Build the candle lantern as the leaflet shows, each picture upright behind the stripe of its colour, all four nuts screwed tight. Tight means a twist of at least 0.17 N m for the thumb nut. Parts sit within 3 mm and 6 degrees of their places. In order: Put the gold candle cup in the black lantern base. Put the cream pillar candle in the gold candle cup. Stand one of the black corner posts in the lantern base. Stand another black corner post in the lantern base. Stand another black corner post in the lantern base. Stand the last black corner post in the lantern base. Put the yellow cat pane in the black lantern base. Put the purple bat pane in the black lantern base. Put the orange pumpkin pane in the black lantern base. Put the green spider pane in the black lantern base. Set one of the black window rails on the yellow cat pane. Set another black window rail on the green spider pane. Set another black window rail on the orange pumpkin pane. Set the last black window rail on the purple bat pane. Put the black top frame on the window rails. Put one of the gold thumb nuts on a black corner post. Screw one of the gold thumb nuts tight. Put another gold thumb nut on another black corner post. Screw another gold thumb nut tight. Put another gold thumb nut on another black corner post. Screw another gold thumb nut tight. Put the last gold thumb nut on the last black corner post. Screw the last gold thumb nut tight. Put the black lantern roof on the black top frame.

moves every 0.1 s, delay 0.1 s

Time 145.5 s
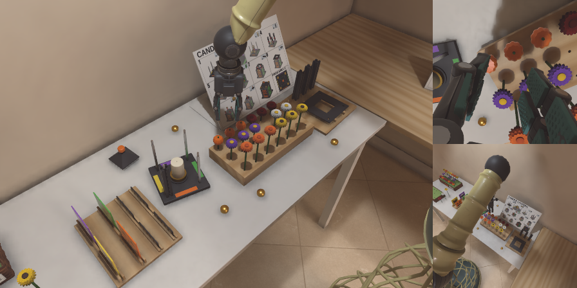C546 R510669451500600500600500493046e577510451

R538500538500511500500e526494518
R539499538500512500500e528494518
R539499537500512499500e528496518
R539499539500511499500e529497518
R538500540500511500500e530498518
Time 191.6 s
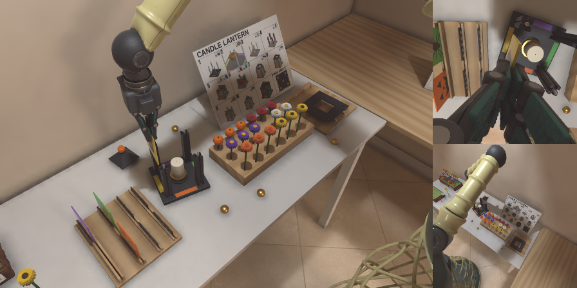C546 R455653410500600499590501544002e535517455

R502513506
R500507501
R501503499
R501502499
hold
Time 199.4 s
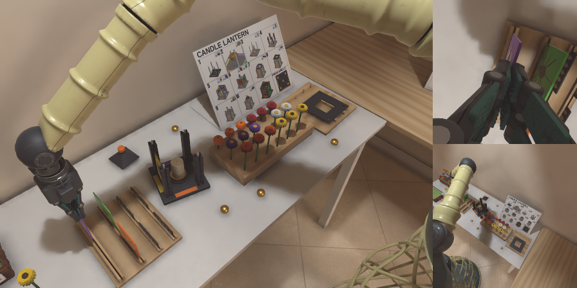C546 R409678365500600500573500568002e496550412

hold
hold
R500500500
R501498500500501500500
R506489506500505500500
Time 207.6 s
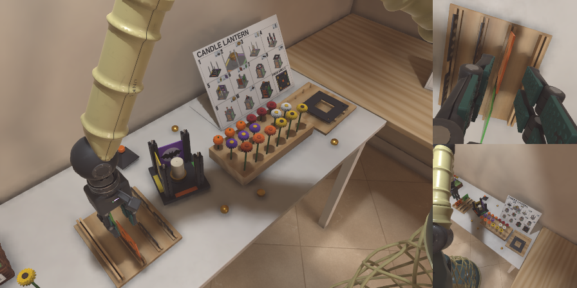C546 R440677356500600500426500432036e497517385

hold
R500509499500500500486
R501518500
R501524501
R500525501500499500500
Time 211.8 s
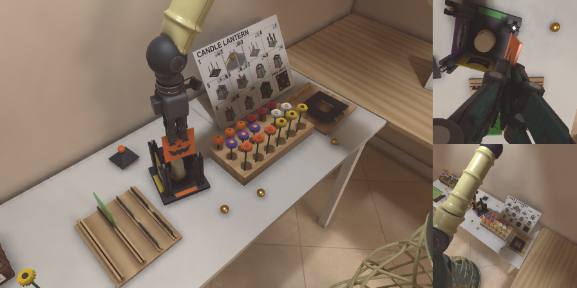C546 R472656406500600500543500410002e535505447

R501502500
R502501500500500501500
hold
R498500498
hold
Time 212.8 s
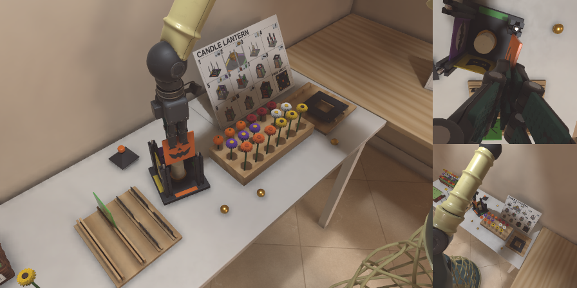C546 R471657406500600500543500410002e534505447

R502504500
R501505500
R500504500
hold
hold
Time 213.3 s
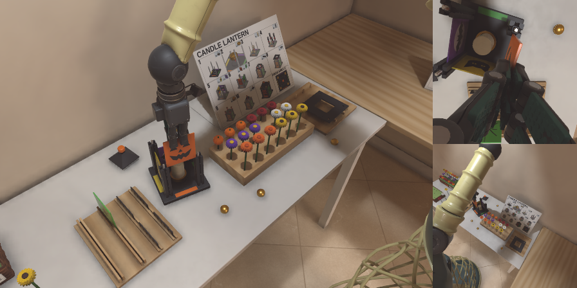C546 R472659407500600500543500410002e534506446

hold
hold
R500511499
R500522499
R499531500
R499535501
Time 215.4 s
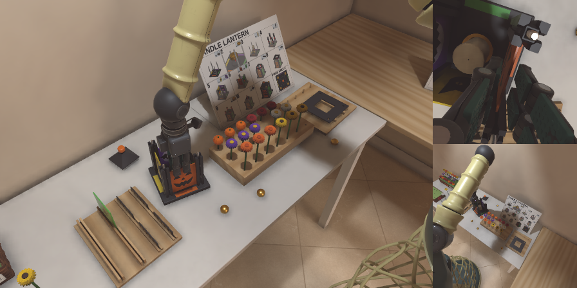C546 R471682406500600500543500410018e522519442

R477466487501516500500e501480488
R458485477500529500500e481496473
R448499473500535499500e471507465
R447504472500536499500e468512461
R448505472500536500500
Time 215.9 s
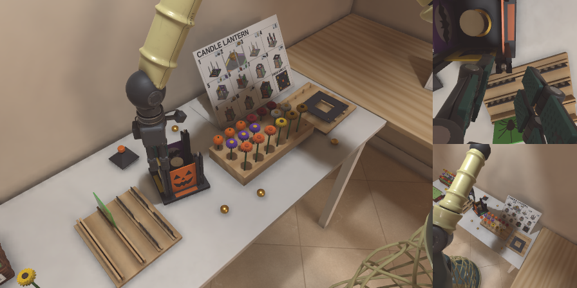C546 R453671397501600500500500400036e513517428

R450505473500536501500
R451508472500535501500
R452511472500534501500
R457511476500530501500
R466508483501523501500e483517469
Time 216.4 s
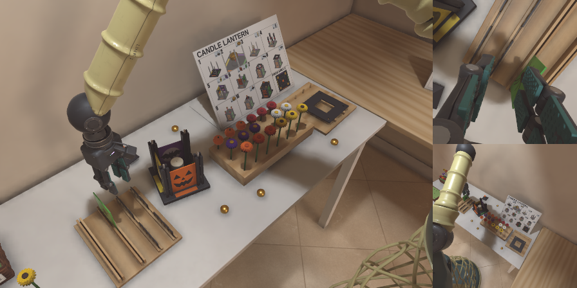C546 R426676382501600500439500421036e499528408

R482503491501512502500e491507481
R495500497500504502500e497501493
hold
hold
hold
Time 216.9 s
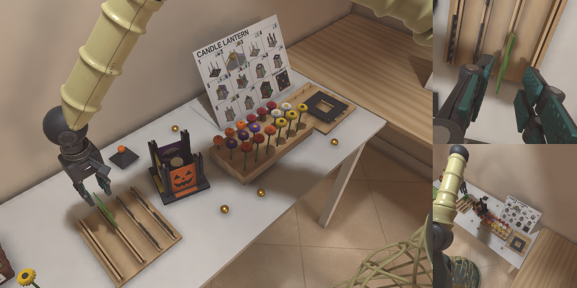C546 R420677378500600500427500432036e497530403

hold
R500499501
R501499502
hold
hold
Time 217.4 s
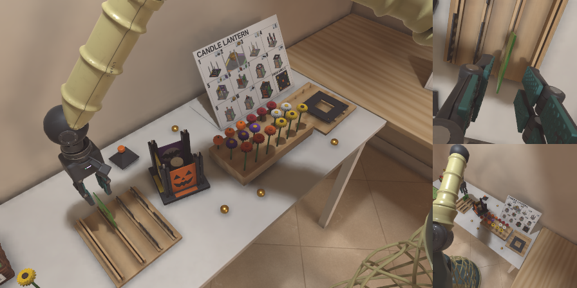C546 R420677379500600500427500432036e497530403

hold
R500515499500500500486
R500529499
R501534499
R500529499
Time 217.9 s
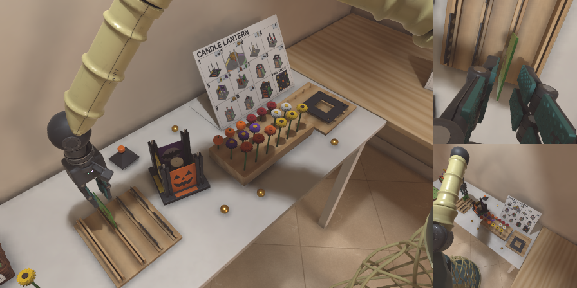C546 R420685379500600500427500432022e495538402

R501517498
hold
hold
R500499499500500500478
hold
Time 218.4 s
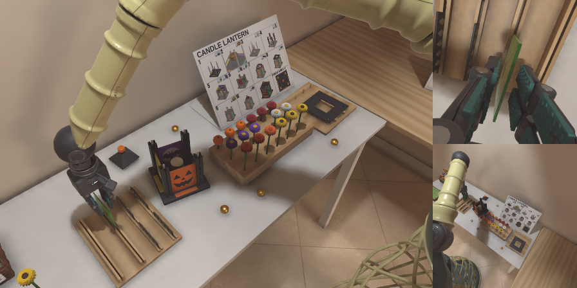C546 R420691378500600500427500432022e494541402

hold
hold
hold
hold
hold
R500490500
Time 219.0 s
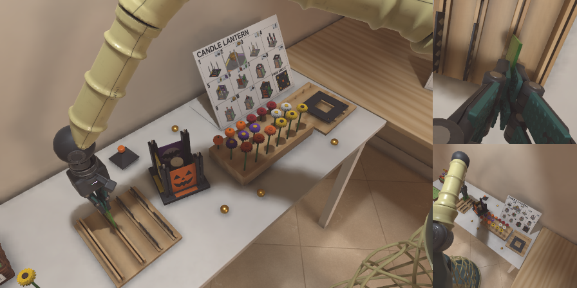C546 R420691378500600500427500432002e494541402

R500480500
R500474500e505479500
R501475499
R501476499
R500480500
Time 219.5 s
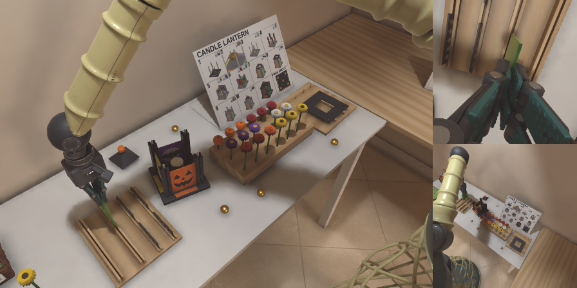C546 R420679378499600500427499432002e496532403

R500489501
hold
R500500500
R500499499
hold
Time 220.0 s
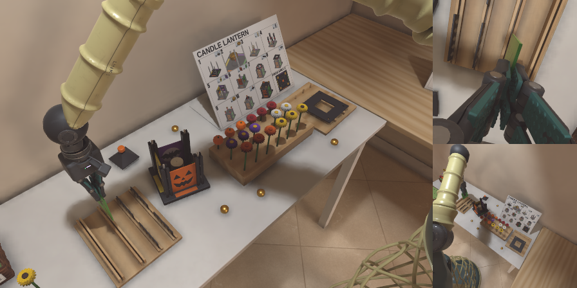C546 R420677378500600500427500432002e497530403

hold
hold
R501499499
hold
hold
hold
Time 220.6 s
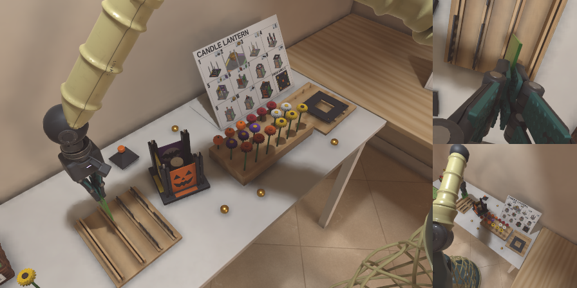C546 R420676378500600500427500432002e497529403

R509492507500501500500
R519483516500503500500
R528475523500504500500
R535472526500505499500
R536471527500505499500
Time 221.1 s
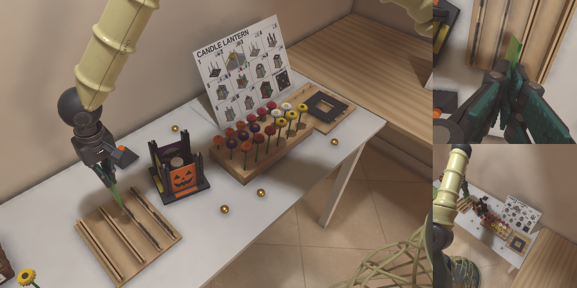C546 R431667388499600500423499436002e505517411

R536471526500505499500e526463517
R537472527500506499500
R539474530501506499500
R541478533501506499500
R542483533500506499500
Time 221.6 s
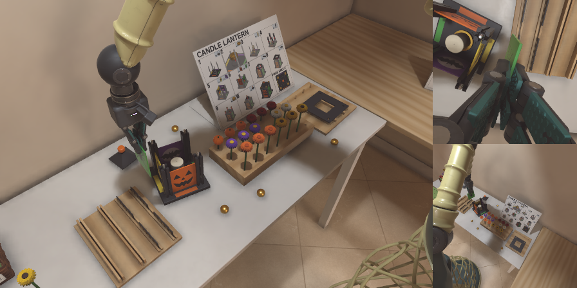C546 R452653404499600500417499445002e520498421

R542489533500506499500
R541493532500506499500
R542498533500506499500e524486515
R541504532501506499500e519490513
R530512523501504499500e508500509
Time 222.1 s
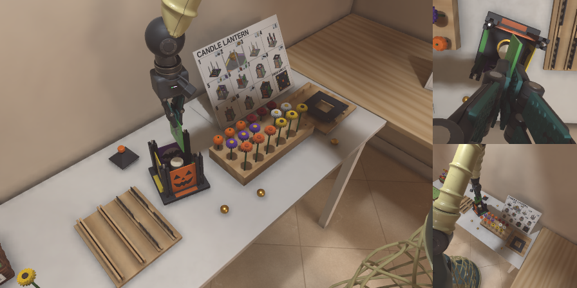C546 R474650422499600500411499455002e535489432

R516518513e497507504
R506515505500501499500e493508500
R501508501e494504498
R501503499e496502498
R502501499e498501499
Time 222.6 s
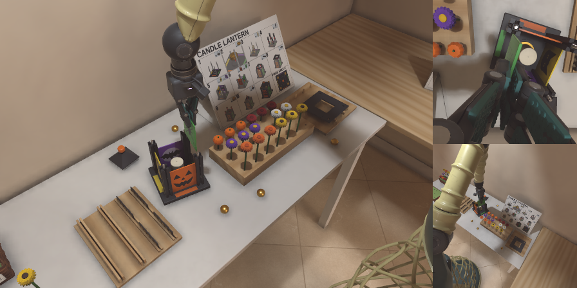C546 R478657426500600500410500456002e533492433

R501500499e500501500
R499500499e500501500
Re499500500
hold
R500500498
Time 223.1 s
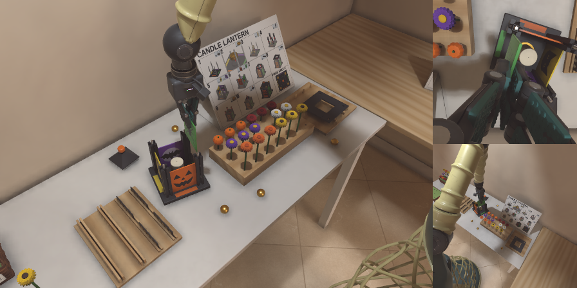C546 R478657426500600500410500456002e533492433

R500501498
R499502497
R499504498
R500506499
hold
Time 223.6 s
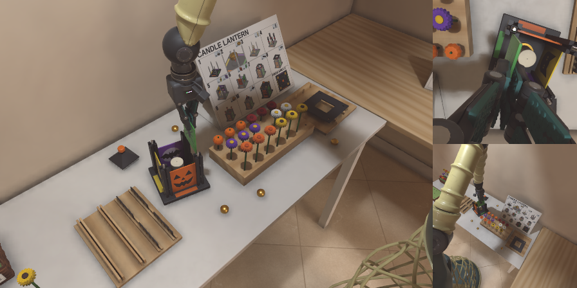C546 R478659425500600500410500456002e531493432

R500501499500500501500
hold
hold
hold
hold
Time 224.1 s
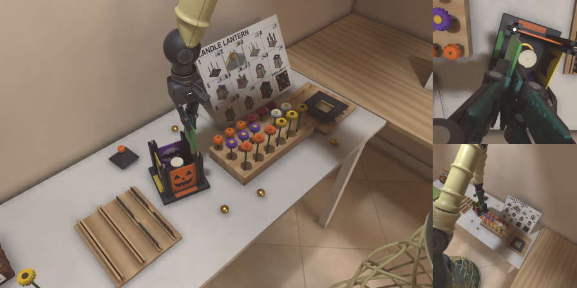C546 R478659425500600500410500456002e530493432

hold
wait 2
R500511500
R500523500
R500532499
R500535500
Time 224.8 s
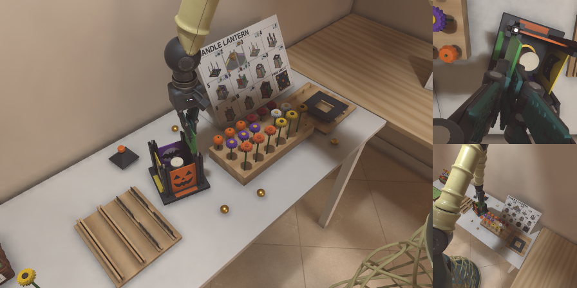C546 R478668425500600500410500456002e525500432

R501536500
R501536500
R501534500
R500529500
R501520500
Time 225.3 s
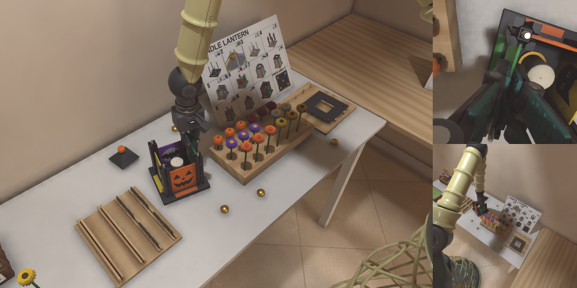C546 R478687425500600500410500456002e515515430

R501511500500500500514
R501504499500500500512
hold
hold
hold
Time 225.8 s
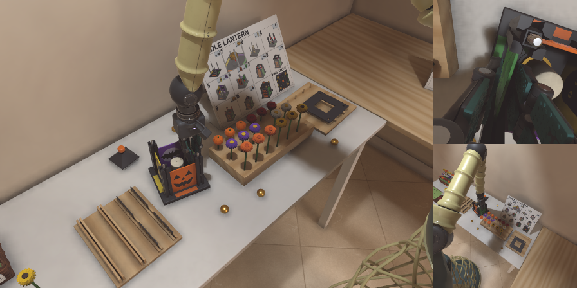C546 R478690425500600500410500456018e514518430

hold
R500487500
R500472499
R501459498
R498454496500500500518
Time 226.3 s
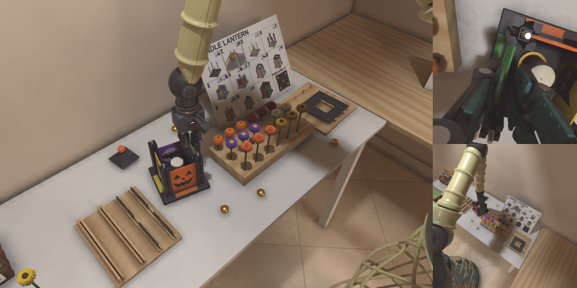C546 R478680425499600499410499456018e519509431

R483462487500496500500
R468475476500493499500e499490489
R458486471501491499500e489501484
R454491469501490500500e486508486
R456498468500490500500e482515487
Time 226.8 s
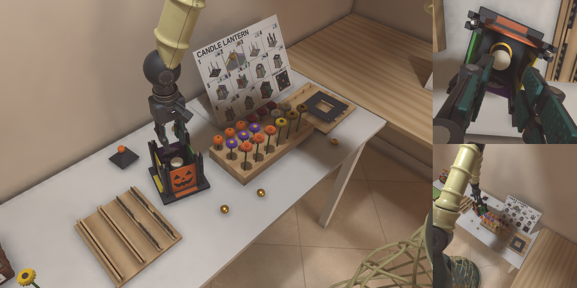C546 R461667413500600500416500445036e519504426

R457505468500491500500e478522485
R460520472500492500500e474531484
R465535476500493501500e472539484
R474546482500495501500e473544486
R483550489499496501500e477545489
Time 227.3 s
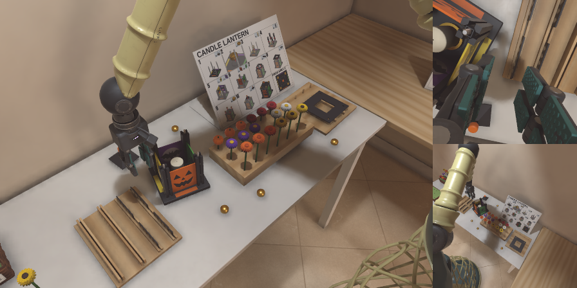C546 R442680398501600501425501434036e505522418

R490545493499497501500e482540491
R494535494e488530493
R498520496
hold
hold
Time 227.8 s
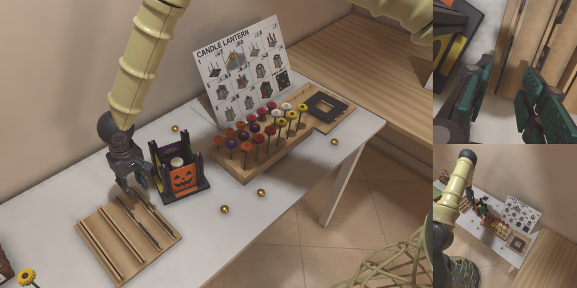C546 R438696396500600500427500432036e499536414

hold
hold
hold
R501513502500500500486
R502525503
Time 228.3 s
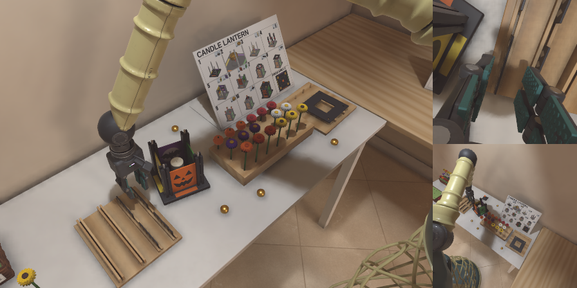C546 R439697396500600500427500432036e499537414

R502530503
R499525501
R500515499
R500504499
hold
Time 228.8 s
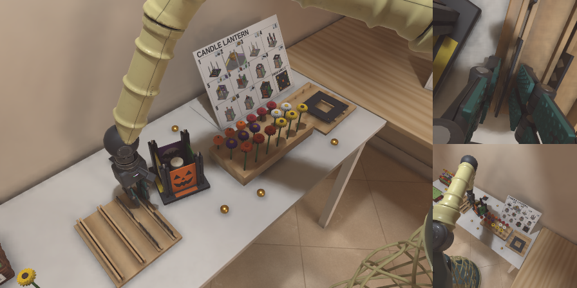C546 R439708397500600500427500432022e497546414

R500499499501500501478
hold
R500499499500500500500
hold
hold
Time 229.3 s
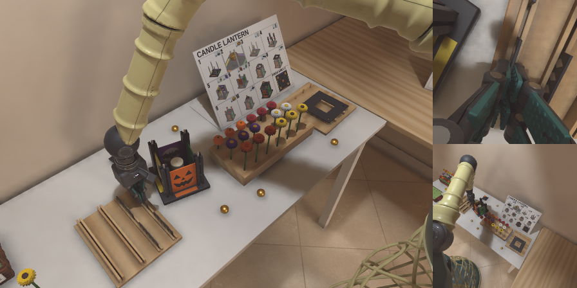C546 R439708397500600500427500432002e497546413

hold
R500492500
R501482500
R501474500
R502473499
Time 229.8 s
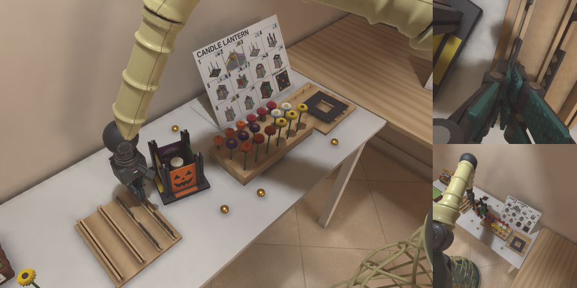C546 R439701397499600500427500432002e498540414

R500475499
R500479500
R500488500e503489500
R500496500e500497498
hold
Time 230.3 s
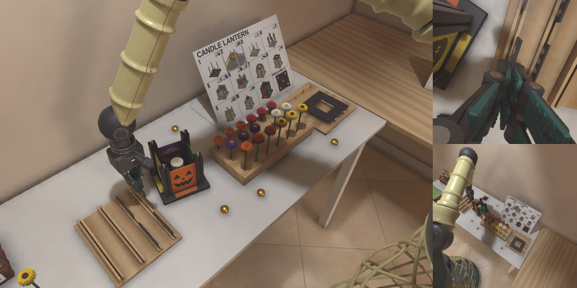C546 R439693397500600500427500432002e500533415

R500500500
R501498500
R505490504500502500500
R508480508500504500500
R512469512500507500500
